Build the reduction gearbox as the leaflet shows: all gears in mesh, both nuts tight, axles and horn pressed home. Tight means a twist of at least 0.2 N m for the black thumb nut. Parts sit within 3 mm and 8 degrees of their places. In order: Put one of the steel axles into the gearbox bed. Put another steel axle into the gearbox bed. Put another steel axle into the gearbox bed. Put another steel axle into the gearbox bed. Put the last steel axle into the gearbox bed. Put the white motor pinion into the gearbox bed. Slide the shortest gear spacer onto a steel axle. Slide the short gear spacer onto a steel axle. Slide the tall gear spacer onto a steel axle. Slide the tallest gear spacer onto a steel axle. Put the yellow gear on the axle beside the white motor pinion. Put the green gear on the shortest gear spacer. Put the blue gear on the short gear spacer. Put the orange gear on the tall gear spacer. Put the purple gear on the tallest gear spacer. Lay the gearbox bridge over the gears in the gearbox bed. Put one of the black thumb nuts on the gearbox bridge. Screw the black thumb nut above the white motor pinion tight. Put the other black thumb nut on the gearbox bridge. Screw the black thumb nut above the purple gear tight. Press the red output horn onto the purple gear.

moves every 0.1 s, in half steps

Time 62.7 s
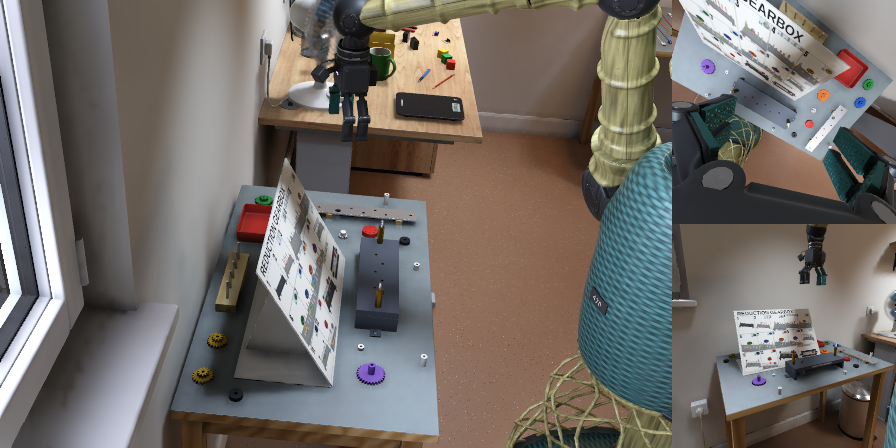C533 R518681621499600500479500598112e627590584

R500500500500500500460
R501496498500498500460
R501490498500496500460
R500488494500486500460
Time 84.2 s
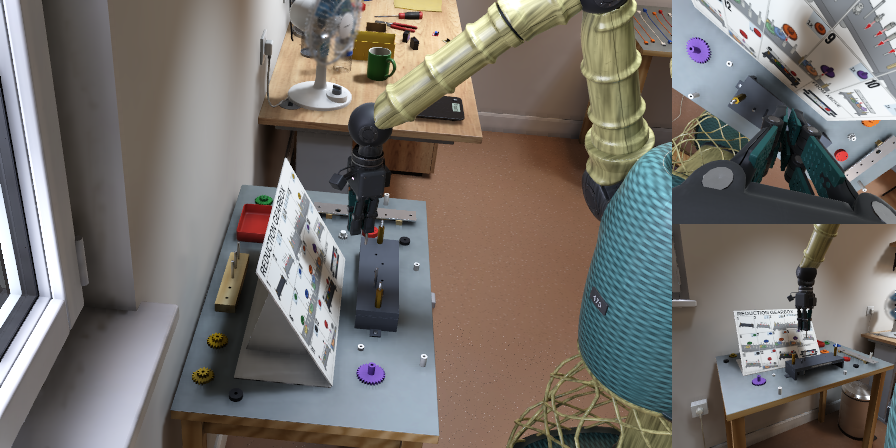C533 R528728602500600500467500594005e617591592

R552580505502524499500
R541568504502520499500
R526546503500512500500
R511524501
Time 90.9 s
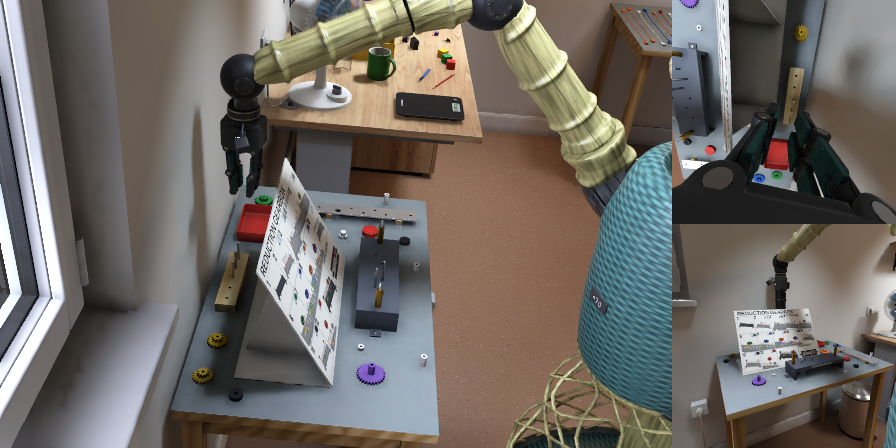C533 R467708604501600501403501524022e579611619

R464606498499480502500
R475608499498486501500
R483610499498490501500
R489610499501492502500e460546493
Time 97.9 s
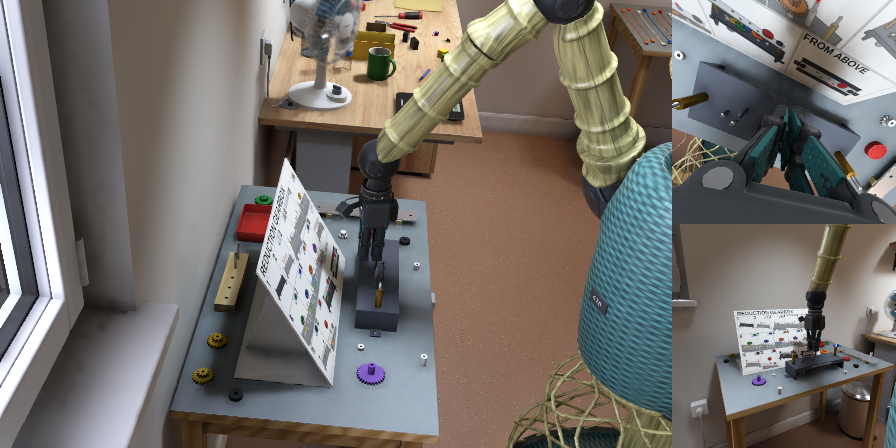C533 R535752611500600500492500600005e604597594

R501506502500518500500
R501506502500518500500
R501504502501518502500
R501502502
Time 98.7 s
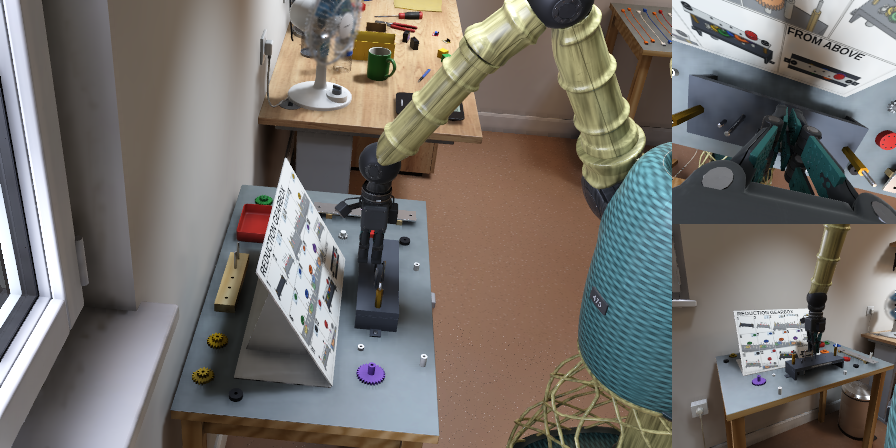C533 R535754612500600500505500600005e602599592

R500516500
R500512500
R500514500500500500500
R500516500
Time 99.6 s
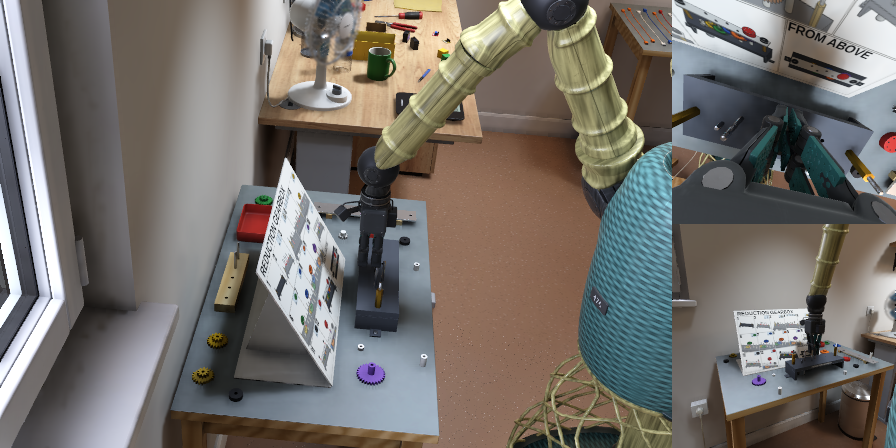C533 R535756612501600500506500600005e600600592

R500496500
R500494500
hold
hold
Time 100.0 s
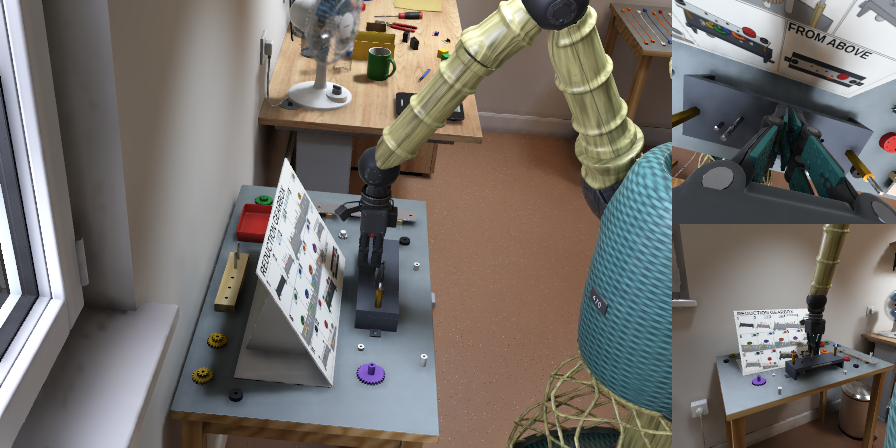C533 R535756612500600500505500600005e601600592

R500494500500500500512
hold
hold
R500502500
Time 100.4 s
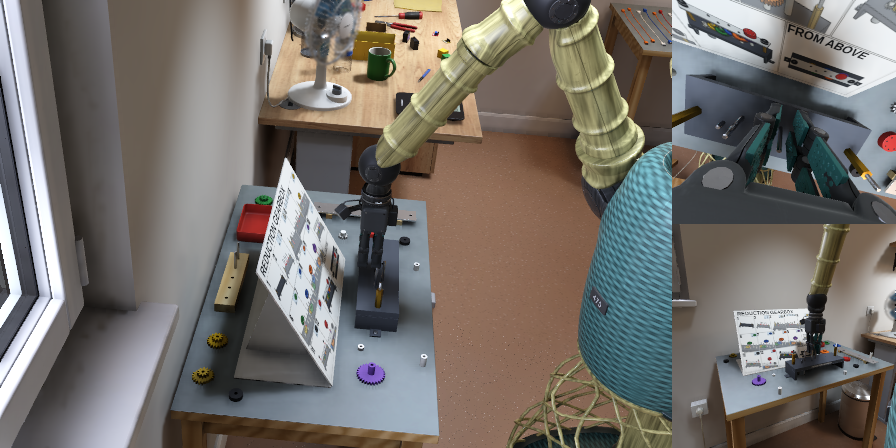C533 R535755612500600500506500600018e601599592

hold
hold
hold
R500488500
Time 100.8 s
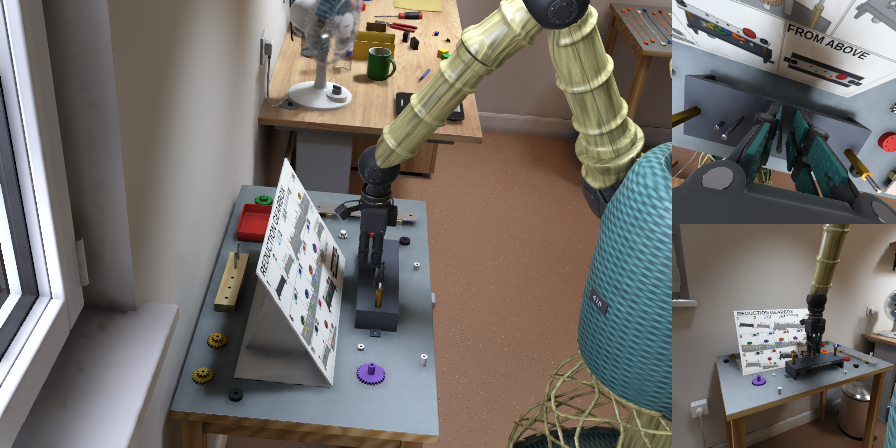C533 R535755612500600500505500600018e601599592

R500474500
R500454500
R498436499e549480483
R483420499500490500500e551478489
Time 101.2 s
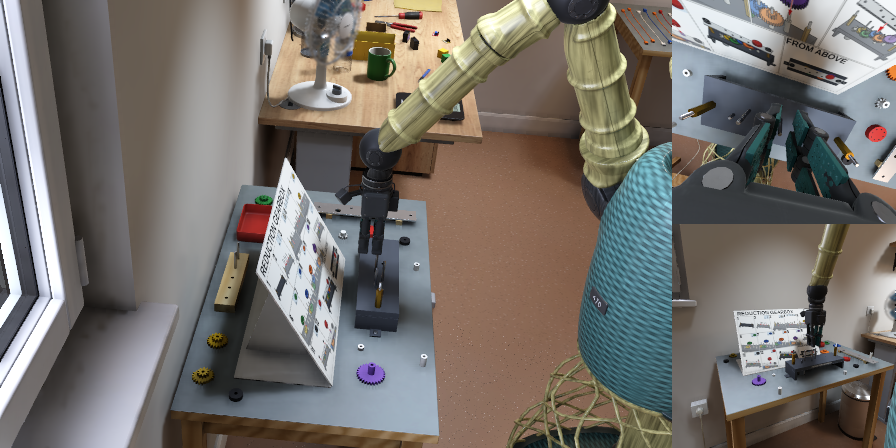C533 R534744612500600500504500600018e608596590

R466410500500480500504e543478504
R452410502500472500500e530482516
R442412501499466498500
R435414499499462498500
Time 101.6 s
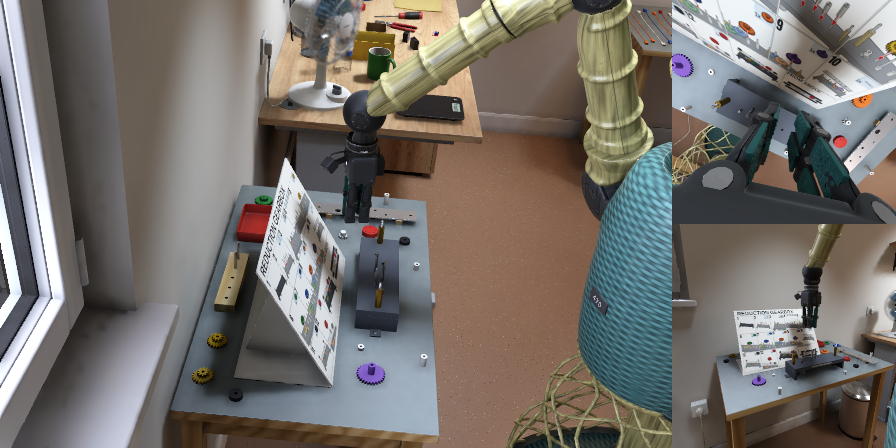C533 R523724612500600500482500598022e616592593

R429418500500460500500
R425422502500456500500
R421426501500454500500
R415432501500452500500
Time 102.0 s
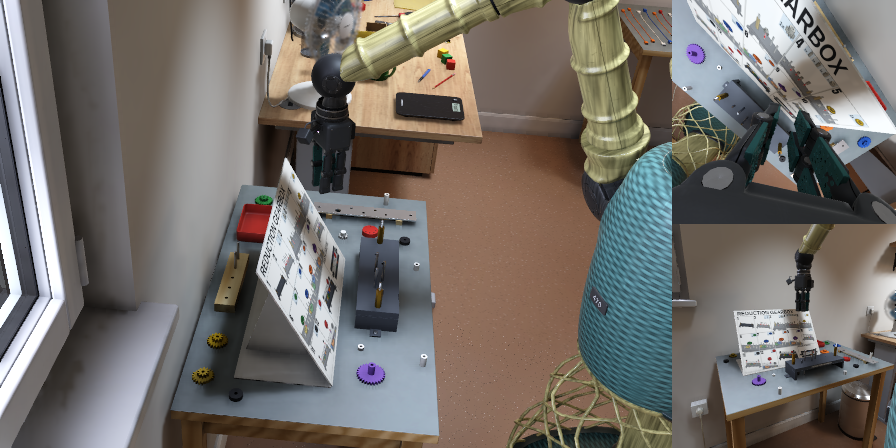C533 R507706612500600500451500587022e613591604

R410440500498448501500e452516550
R404450500498444501500
R400464501501442502500
R398488501501440502500
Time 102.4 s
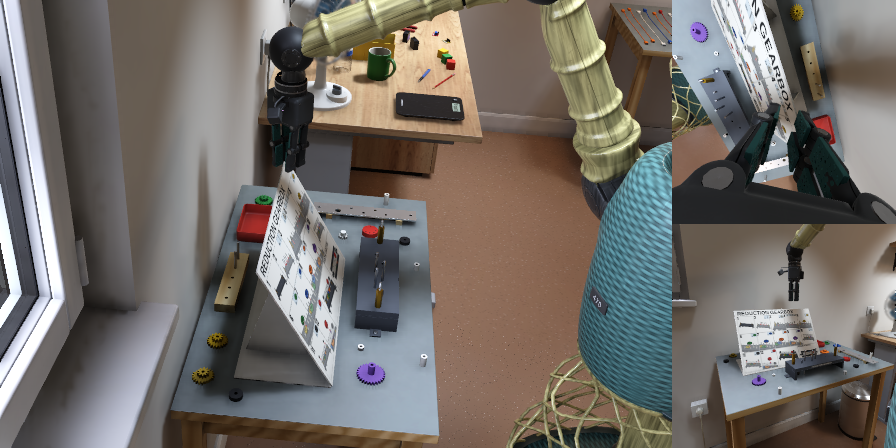C533 R486696613500600500419500559022e601596615

R400512501498442501500
R411542502498448501500
R425568502499456502500
R441588499499466502500
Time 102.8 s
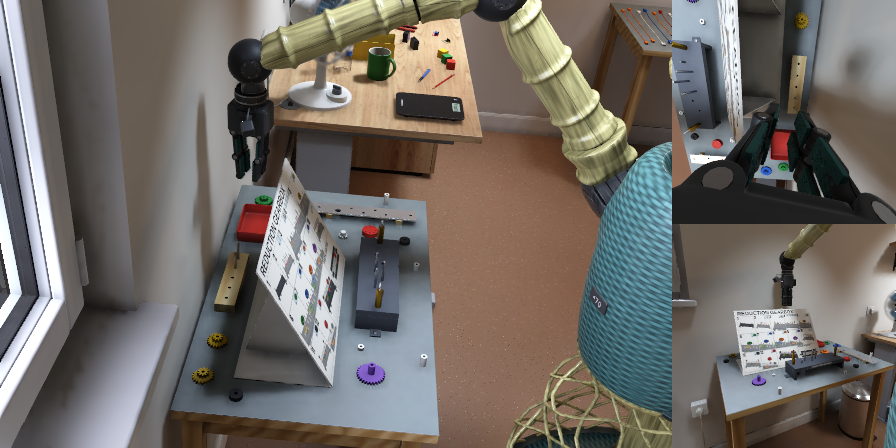C533 R468706613501600500403501526022e583608624

R456600499499472502500
R466608500501480502500
R477608501501486502500e452548500
R485610500499490502500e458546498
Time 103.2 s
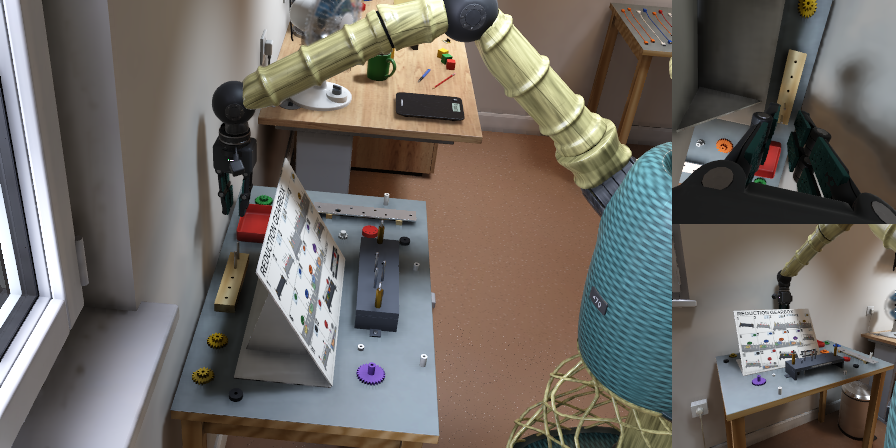C533 R461729613501600500401501512022e570620625

R491608498498494501500
R496596499500496500500
R498580501
R500554500
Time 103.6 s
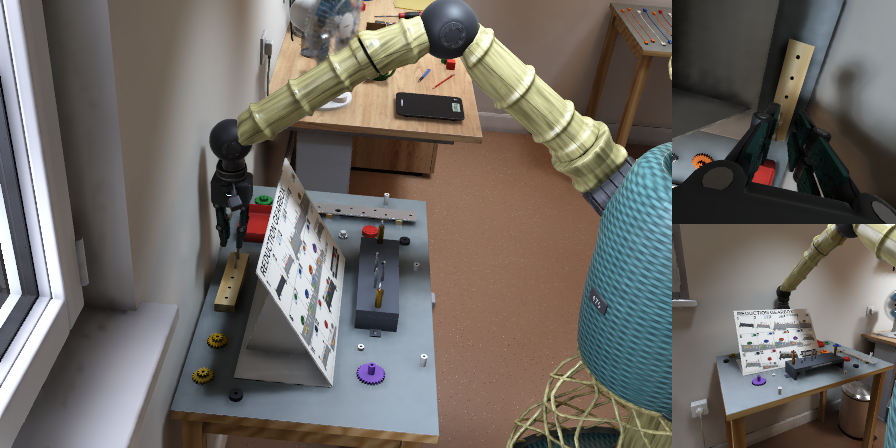C533 R460748613501600500400501509022e563629625

R502532499
R502514499
hold
hold
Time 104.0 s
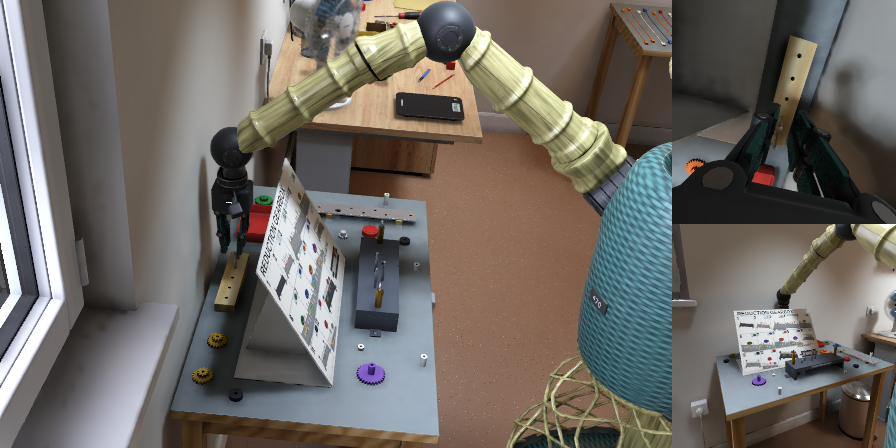C533 R460751613501600500400500509022e561631625

R500516500
R500532500
R500536500
R500530500
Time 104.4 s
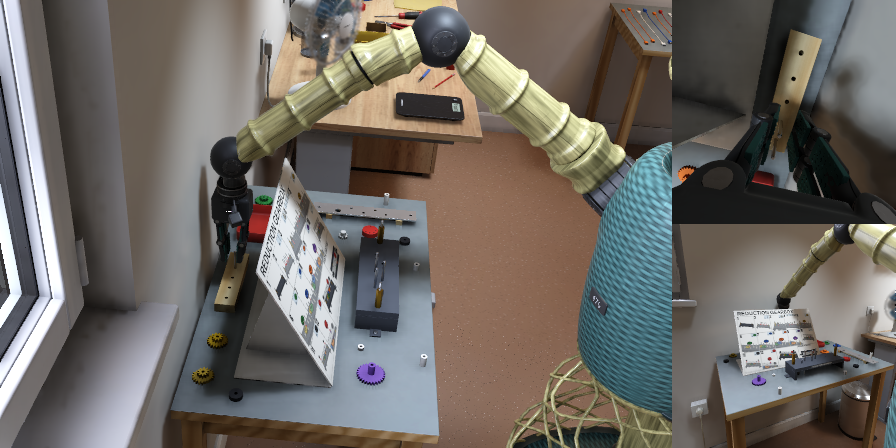C533 R460757614501600500400501509022e559633625

R501526498
R501526498
R500524500
R500518500
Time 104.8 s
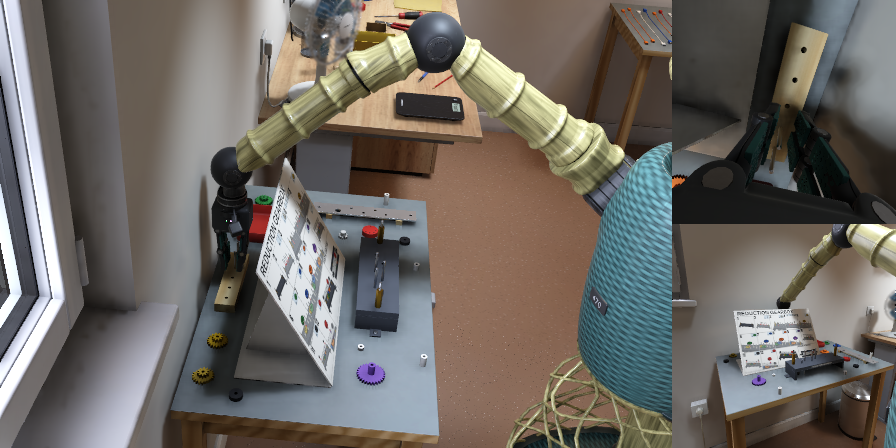C533 R460763614501600500400501509022e557636625

hold
hold
R502498499501500502478
hold
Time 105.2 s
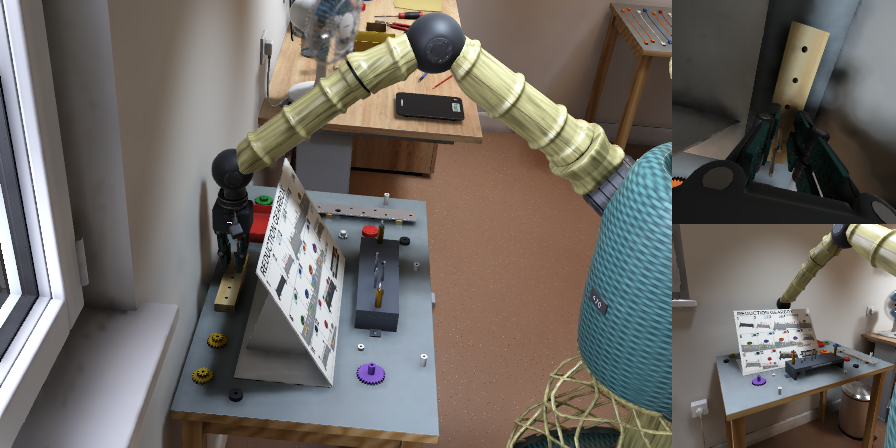C533 R460764613500600500400500509012e557637625

hold
hold
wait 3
R500488500
R500472500
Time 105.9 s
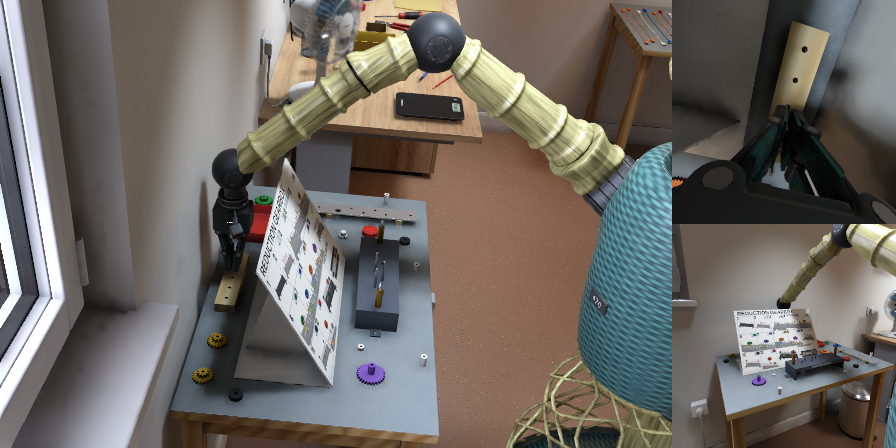C533 R460764613500600500400500509005e558636625

R500446500
R500424500
R502406499
R504396499499502498500
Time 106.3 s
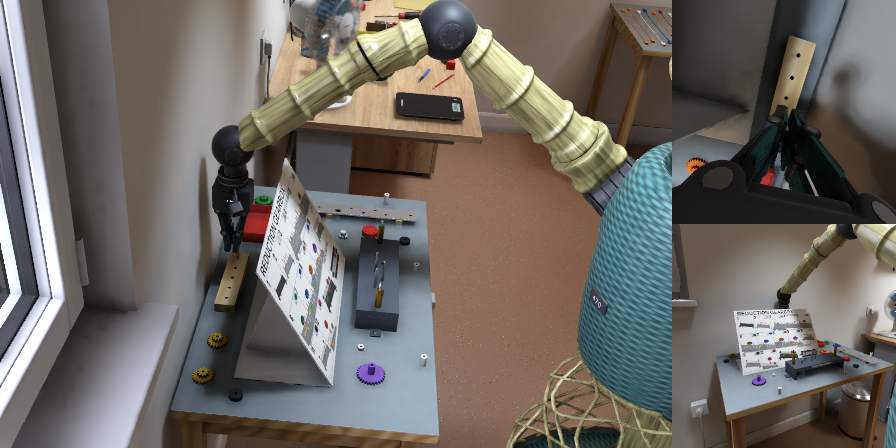C533 R460748614499600500400499509005e563629626

R506392498499504498500e537454497
R510392499500504500500e540454494
R515394500500506500500e541454498
R517394501500508500500
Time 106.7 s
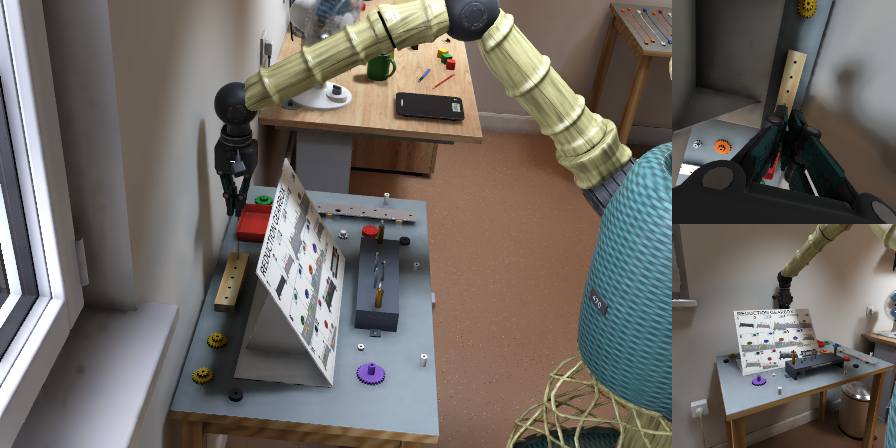C533 R462724614499600500401499513005e572618626

R523394501501512498500
R532396501501516498500
R542402502500520500500
R556412504500526500500
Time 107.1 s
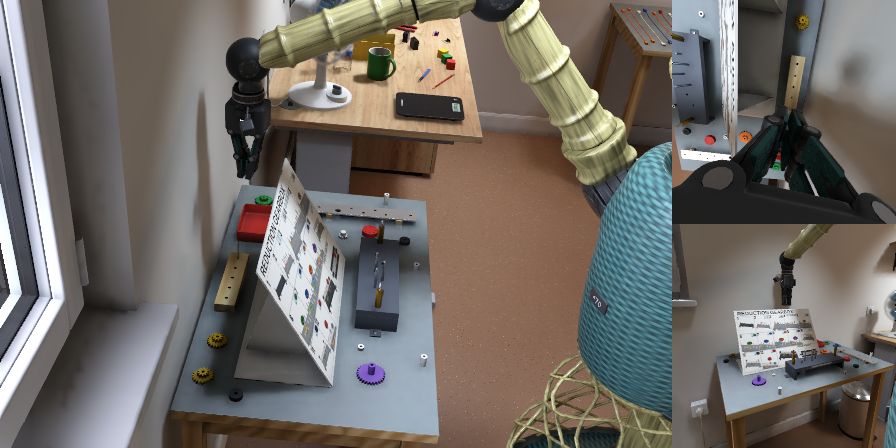C533 R469701614499600500403499525005e584607625

R571434506499534498500
R581458505501538498500
R590490506501542498500e578454466
R598516506501546498500
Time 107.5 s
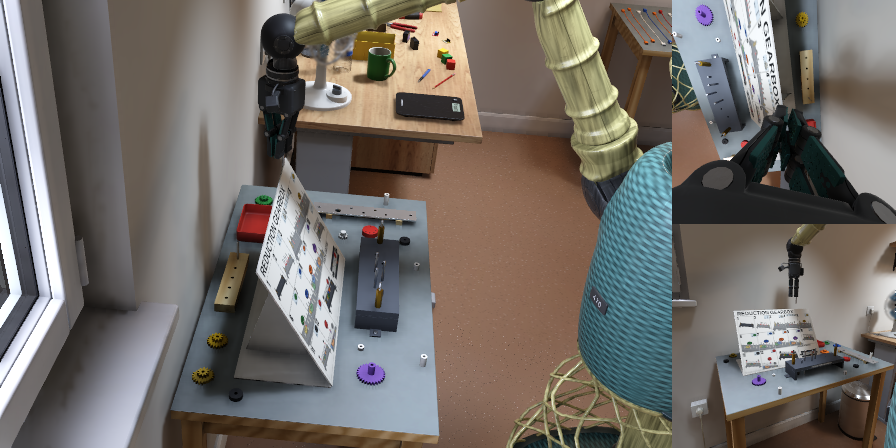C533 R484691615499600500412499547005e601596620

R596538507501546498500
R592552506499544498500
R585566506500542500500
R581572507502538499500
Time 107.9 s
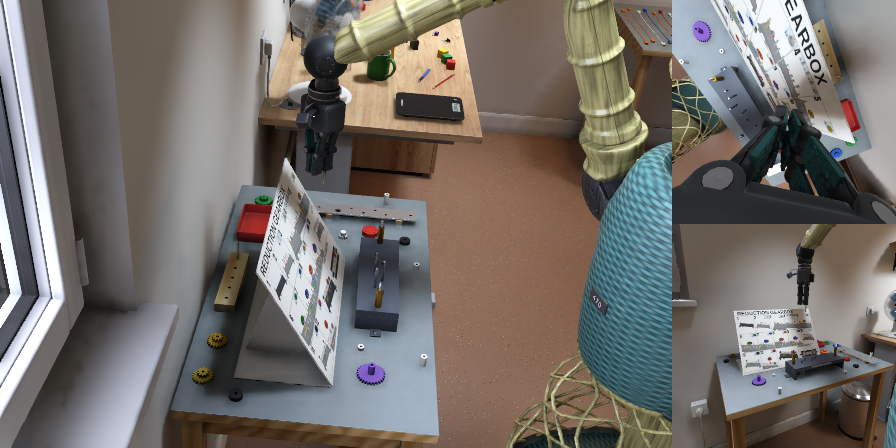C533 R507703616499600500436500577005e614590613

R577574506501536498500
R575578505499536498500e513498461
R570582504500534500500
R568582503502532499500
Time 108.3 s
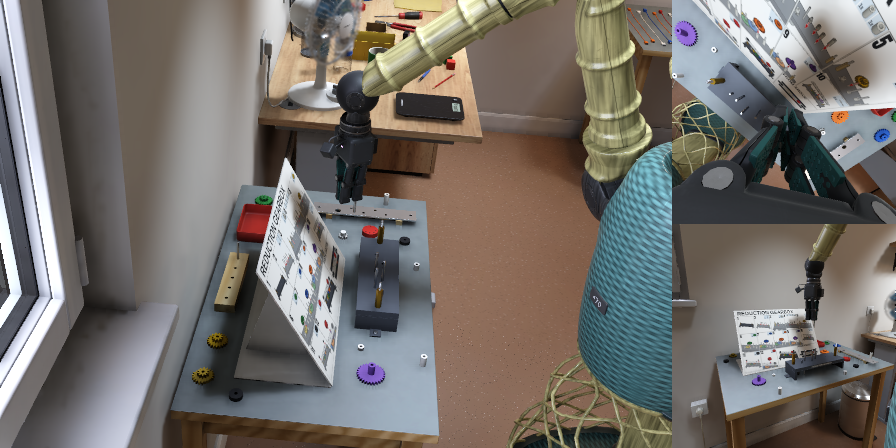C533 R523721618499600500459500591005e617589605

R564584504500530500500
R560586505500528500500
R552582505499524498500
R540570502500518500500
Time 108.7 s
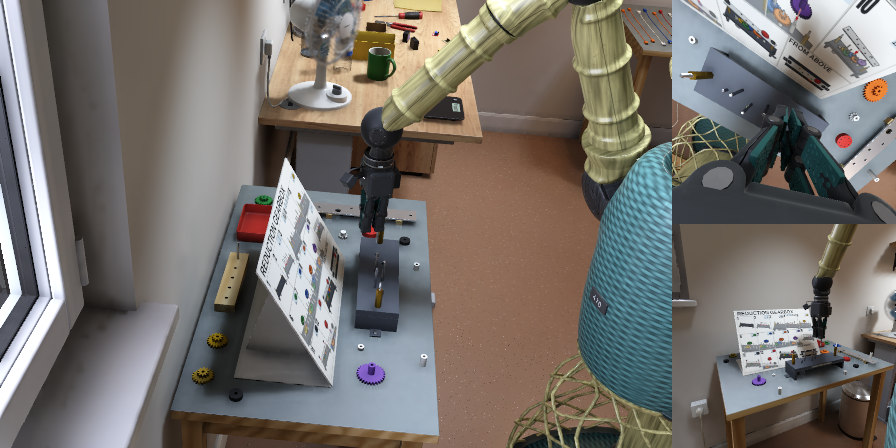C533 R536740618500600500480500598005e613591601

R525546501500510500500
R513522500500504500500
R504506499500502500500
hold
